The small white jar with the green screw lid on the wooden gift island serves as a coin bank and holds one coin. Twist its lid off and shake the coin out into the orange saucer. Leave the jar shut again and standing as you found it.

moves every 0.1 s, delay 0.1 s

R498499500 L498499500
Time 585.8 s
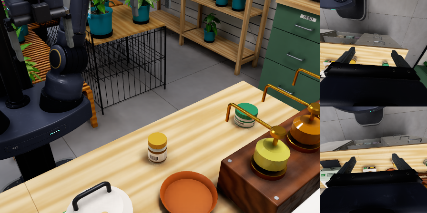C537 R434581415500600500581500558110e361550422 L497578477500600500581500558110e439549520

L498505500500494503500
L499514499501486507500
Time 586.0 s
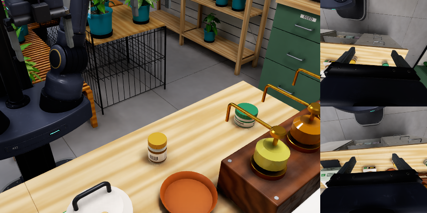C537 R434581415500600500581500558110e361550422 L497578477500600500581500559110e439549520

L499523498502477511500
L499529497502471514500
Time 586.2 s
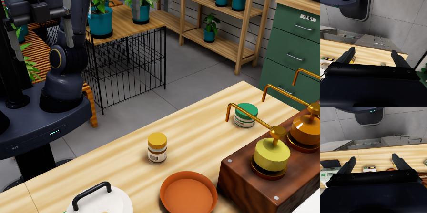C537 R434581415500600500581500558110e361550422 L497583476491600500569506572110e441549518

L499532497503467515500
L500535496503463517500
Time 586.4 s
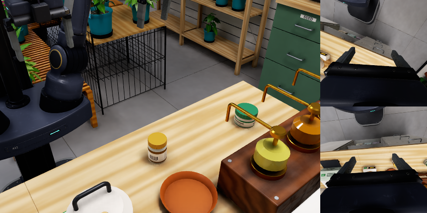C537 R434581415500600500581500558110e361550422 L497588476483599499555510583110e442549517

L501538495503461518500
L502538494502461518500
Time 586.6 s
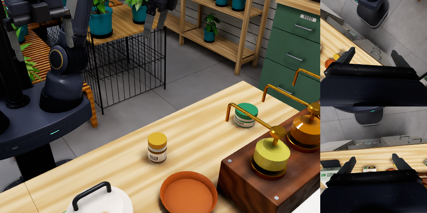C537 R434581415500600500581500558110e361550422 L497596474471596495529514595110e445550515

L505537492501461518500
L510536490499461518500
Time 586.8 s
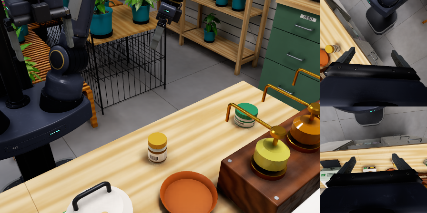C537 R434581415500600500581500558110e361550422 L498604473461591487500514599110e448551513

L518534488497461517500
L526535486495460517500
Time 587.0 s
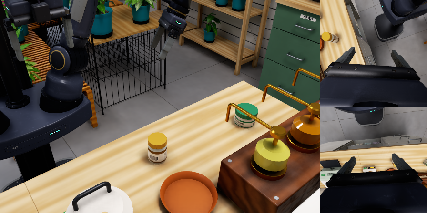C537 R434581415500600500581500558110e361550422 L501612471455586475471513595110e452552511

L535533484493461516500
L542531482491462514474
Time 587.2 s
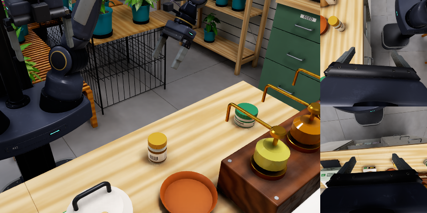C537 R434581415500600500581500558110e361550422 L510621467455576454438510578110e461556507

L551528481488462512500
L558526480486463510500
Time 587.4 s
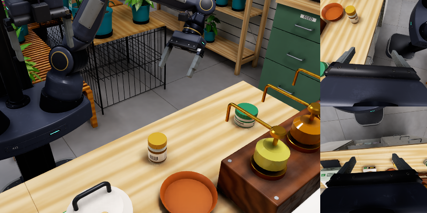C537 R434581415500600500581500558110e361550422 L520627463463568437418508557110e468561506

L563523480485465507500
L566521480485466505500
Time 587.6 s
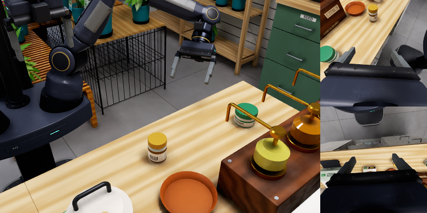C537 R434581415500600500581500558110e361550422 L529631460473561426409507540102e472563506

L565518482485468504500
L560516484486471504500
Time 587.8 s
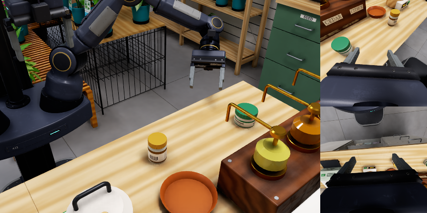C537 R434581415500600500581500558110e361550422 L547637455493550414401505511084e481572505

L552513486488474503500
L541510489490479502500
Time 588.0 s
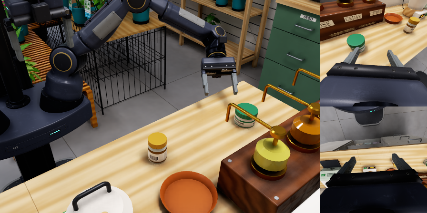C537 R434581415500600500581500558110e361550422 L558640452508542410400502492084e485577505

L528505492493486500500
L515502495496492499500
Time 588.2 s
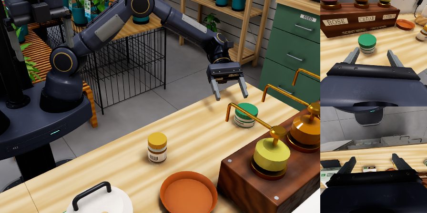C537 R434581415500600500581500558110e361550422 L565642451518537409402500481084e487580505

L506499497
L501499498
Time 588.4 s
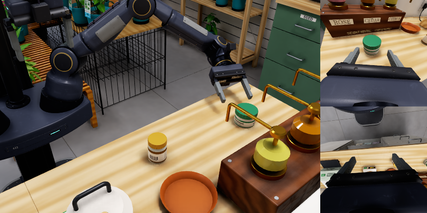C537 R434581415500600500581500558110e361550422 L567642450521536409403500478084e487580505

L500498499500500500500
hold
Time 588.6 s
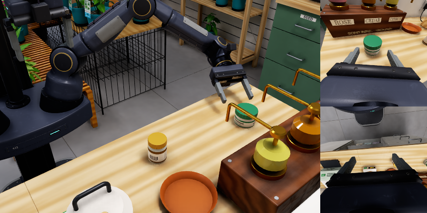C537 R434581415500600500581500558110e361550422 L567642450521536409403500477084e487580505

L498499500
L498499500
L500502496
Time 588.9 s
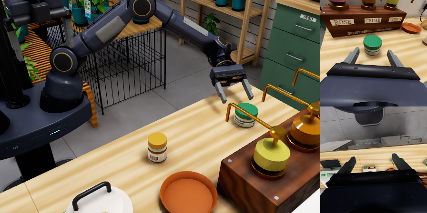C537 R434581415500600500581500558110e361550422 L567642450521536409403500477084e487580505

L503508489
L505513481
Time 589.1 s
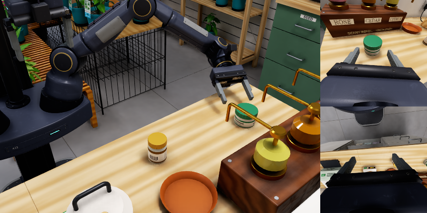C537 R434581415500600500581500558110e361550422 L567643449521536409403500477084e488581504

R499500500 L506514478
L506513478
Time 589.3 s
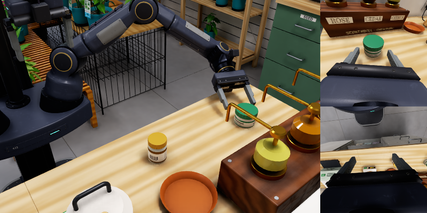C537 R434581415500600500581500558110e361550422 L569647443521536409403500478084e490584502

L505511479
L503508482
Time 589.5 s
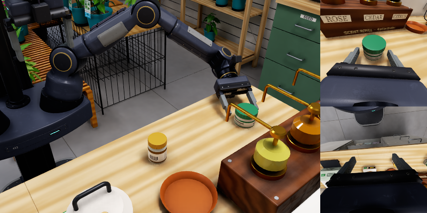C537 R434582415500600500581500558110e361550422 L571650439521536409403500478084e492587500

L502505485500499499460
L501503490500500499460
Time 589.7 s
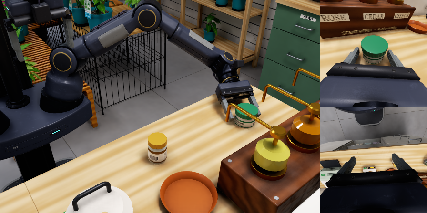C537 R434581415500600500581500558110e361550422 L571651436521536409403500477084e493589498

L500500496500500500460
L499499500500500500460
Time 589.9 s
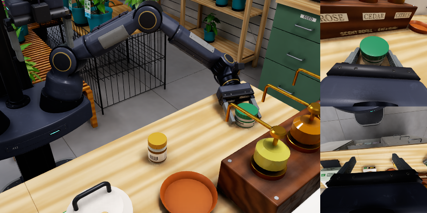C537 R434581415500600500581500558110e361550422 L572652434521536409403500478073e493589498

L499498500500500500460
L499499500500500500490
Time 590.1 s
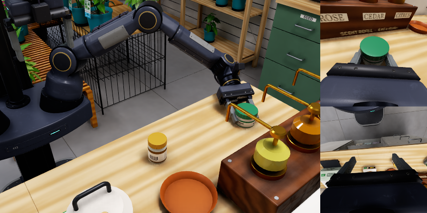C537 R434581415500600500581500558110e361550422 L572652435521536409403500477060e493589498

L499499500500500500490
L498499501500500500490
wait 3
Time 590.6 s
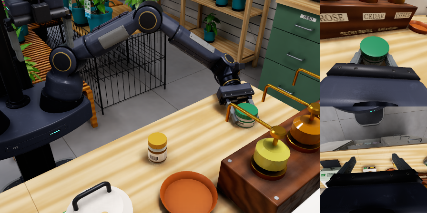C537 R434581415500600500581500558110e361550422 L572652435521536409403500478060e493589498

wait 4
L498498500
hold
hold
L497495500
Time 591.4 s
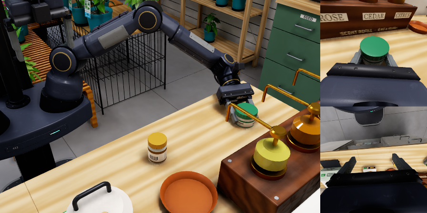C537 R434582415500600500581500558110e361550422 L571652435521536409403500477060e493589498

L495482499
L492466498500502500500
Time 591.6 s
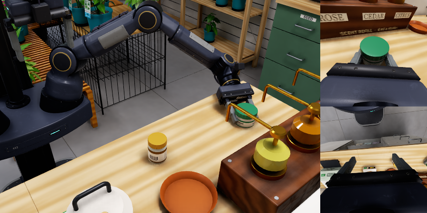C537 R434582415500600500581500558110e361550422 L571651435521536409403500477060e492587498

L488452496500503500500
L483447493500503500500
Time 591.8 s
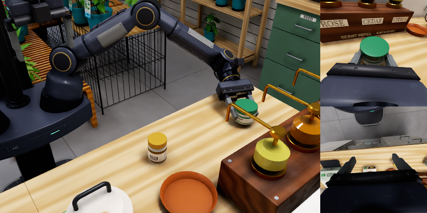C537 R434581415500600500581500558110e361550422 L569643434520536409402500479061e489582498

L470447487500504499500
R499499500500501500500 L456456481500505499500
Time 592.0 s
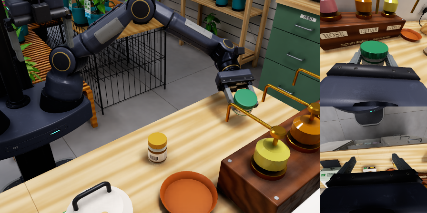C537 R434581415500600500581500558110e361550422 L567634433518536409402500480061e486579498

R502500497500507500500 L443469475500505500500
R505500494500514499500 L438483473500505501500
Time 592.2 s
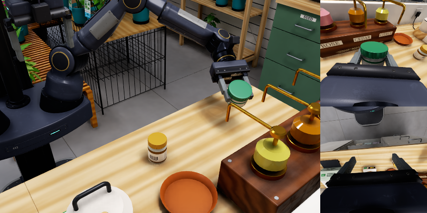C537 R434581414500600500582500557110e362550422 L556624428515536408401501484061e476567500

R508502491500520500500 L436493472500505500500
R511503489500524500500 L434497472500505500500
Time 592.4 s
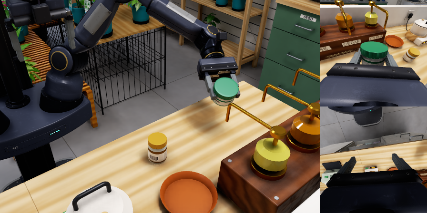C537 R436582413500600500588500547110e364551422 L543621422512536407401500487061e470562501

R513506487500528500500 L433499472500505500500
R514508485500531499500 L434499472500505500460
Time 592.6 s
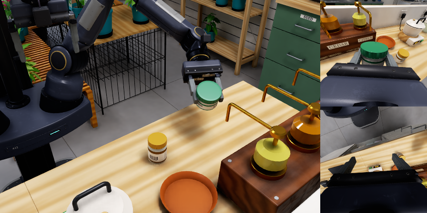C537 R438582410500600500595500530110e367553422 L529621416509536407400500490060e464558503

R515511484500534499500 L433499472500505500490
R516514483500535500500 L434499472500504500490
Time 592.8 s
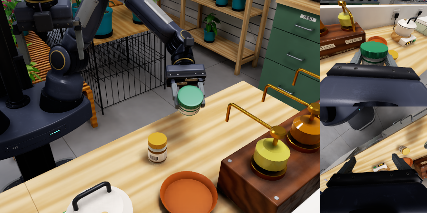C537 R442584407500600501600500507110e371554422 L516621410506536407400500494059e460555504

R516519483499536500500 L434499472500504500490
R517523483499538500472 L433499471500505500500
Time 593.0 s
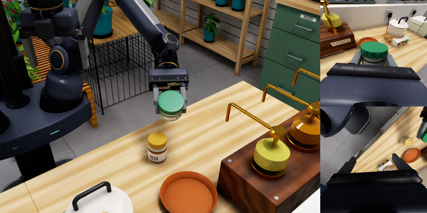C537 R444587405500600501599500488110e373555422 L506621406504536407400500496059e458554505

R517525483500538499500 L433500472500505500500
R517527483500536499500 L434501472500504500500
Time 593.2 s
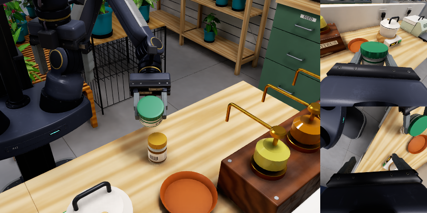C537 R449593400500600500590500456110e378558421 L489621398500536407400500500059e455553505

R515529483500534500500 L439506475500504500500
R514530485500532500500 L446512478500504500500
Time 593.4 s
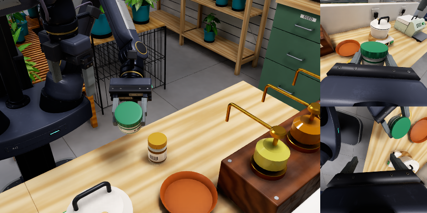C537 R452597397500600500579500439090e380560420 L479622394499536407400500502059e454552505

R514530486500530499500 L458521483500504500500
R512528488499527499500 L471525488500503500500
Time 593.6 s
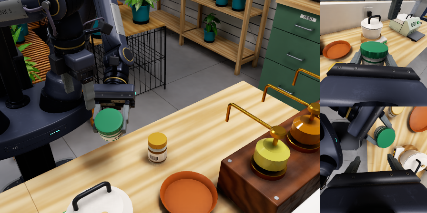C537 R455604394499600500563501422082e383562420 L468624389496536407400500504059e455553502

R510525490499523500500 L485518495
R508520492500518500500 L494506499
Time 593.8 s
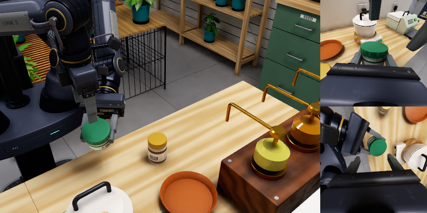C537 R458610391500600500546500411082e386564419 L461630386494536407400500507059e457554497

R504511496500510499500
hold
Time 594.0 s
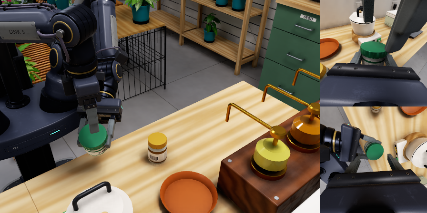C537 R460615389500600500532500405082e388566418 L460631386493536407400500507059e457554495

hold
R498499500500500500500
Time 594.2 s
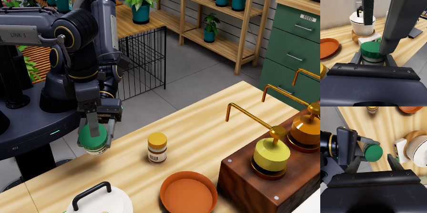C537 R461615389500600500531500405082e388566418 L460631386493536407400500507059e457554495

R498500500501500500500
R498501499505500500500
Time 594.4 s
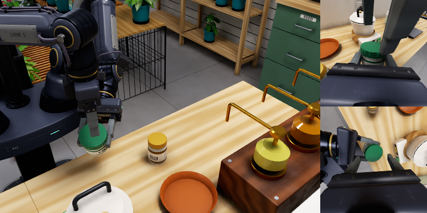C537 R461615389500600500531500405082e388566418 L460631386493536407400500507059e457554495

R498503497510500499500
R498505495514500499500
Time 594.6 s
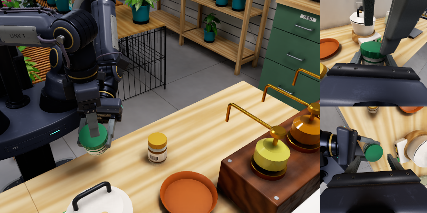C537 R460616389500600504531504405082e389567416 L460631386493536407400500507059e457554495

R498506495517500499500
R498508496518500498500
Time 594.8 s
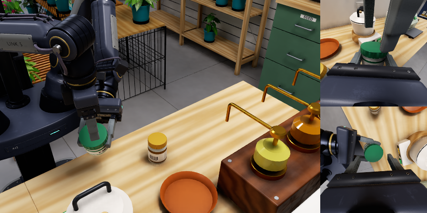C537 R460617388501599515531514406082e390571411 L460631386493536407400500507059e457554495

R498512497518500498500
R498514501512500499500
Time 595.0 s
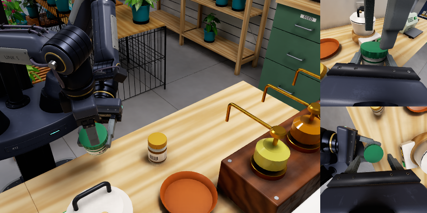C537 R460619387502596528531526408082e390574406 L460631386493536407400500507059e457554495

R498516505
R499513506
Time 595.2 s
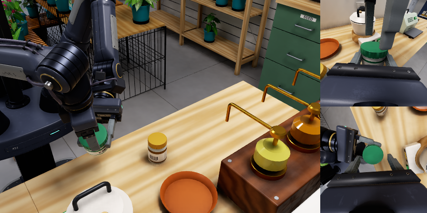C537 R460622386503594534531532410082e390575404 L460631386493536407400500507059e457554495

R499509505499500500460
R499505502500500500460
